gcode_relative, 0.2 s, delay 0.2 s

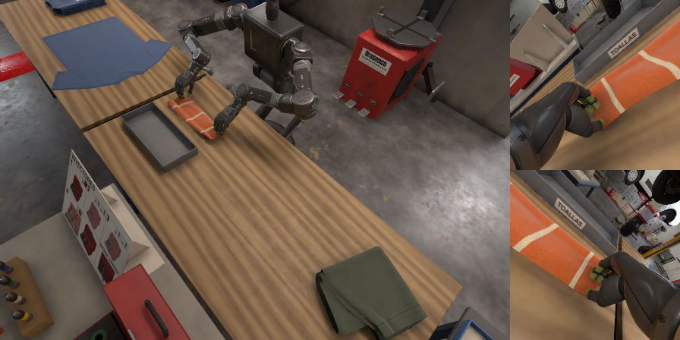R 480 -144 31, 15 -4 -99, 99 6 15, 19, tips 15 30 124, 21 64 126, 4 64 125, -12 65 122, -28 67 109. L 474 172 31, 15 0 -99, -99 2 -15, 22, tips 15 -28 124, 21 -65 125, 4 -66 125, -12 -64 122, -28 -67 110. Base. Camera 1051 1012 1095, -42 -42 -81, -76 65 6

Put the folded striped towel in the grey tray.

T1 G91 G1 X0.0 Y0.3 Z-4.8 A0.0 B0.0 C0.0 S9.5
T1 M100 (thumb) 0.0 2.7 -1.1
T1 M100 (index) 0.0 -1.5 -0.5
T1 M100 (ring) -0.5 -0.4 0.0
T1 M100 (little) 0.0 -0.5 -0.5
T2 G91 G1 X0.0 Y-0.2 Z-4.7 A0.0 B0.0 C0.0 S13.3
